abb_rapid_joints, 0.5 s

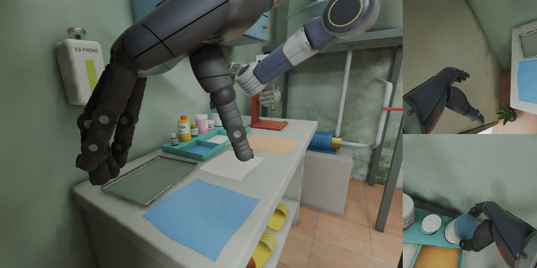R joints 49 63 56 50 -26 -65 -38, 335 -780 122, 0 0 -100, 57 -82 0, 63, tips 14 7 124, 24 86 125, 6 85 125, -10 43 56, -22 42 51. L joints 41 68 -69 110 42 -95 53, 501 141 244, 0 0 -100, -100 0 0, 96, tips 15 12 123, 21 -106 124, 4 -106 125, -13 -107 122, -28 -104 102. Torso joints 567. Base. Camera 488 307 312, -4 -96 -29, -100 6 -5
T_ROB_R: MoveAbsJ [49.1,62.9,56.1,50.3,-25.7,-64.8,-38.0], vmax, fine, tool0;
T_ROB_R: g_MoveTo 63.3;
T_ROB_R: Set_thumb [14.3,7.1,124.4];
T_ROB_R: Set_index [23.7,85.8,125.5];
T_ROB_R: Set_middle [5.7,85.1,125.2];
T_ROB_R: Set_ring [-10.2,43.4,55.7];
T_ROB_R: Set_little [-21.9,41.7,51.3];
T_ROB_L: MoveAbsJ [40.6,67.6,-69.4,110.3,42.1,-95.3,52.9], vmax, fine, tool0;
T_ROB_L: g_MoveTo 96.0;
T_ROB_L: Set_thumb [15.1,12.0,123.1];
T_ROB_L: Set_index [21.1,-105.7,124.2];
T_ROB_L: Set_middle [4.0,-106.2,125.3];
T_ROB_L: Set_ring [-12.5,-106.9,121.5];
T_ROB_L: Set_little [-28.1,-104.4,102.2];
Set_torso [566.6];
Set_base [0.0,0.0,0.0];

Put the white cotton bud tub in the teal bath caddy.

T_ROB_R: MoveAbsJ [49.4,61.9,56.3,49.2,-25.1,-63.2,-38.2], vmax, fine, tool0;
T_ROB_R: g_MoveTo 48.6;
T_ROB_R: Set_thumb [16.3,30.1,122.4];
T_ROB_R: Set_index [22.5,74.8,124.6];
T_ROB_R: Set_middle [5.9,72.2,123.1];
T_ROB_R: Set_ring [-10.3,43.7,55.5];
T_ROB_R: Set_little [-21.5,41.6,51.3];
Set_base [0.1,0.1,0.0];
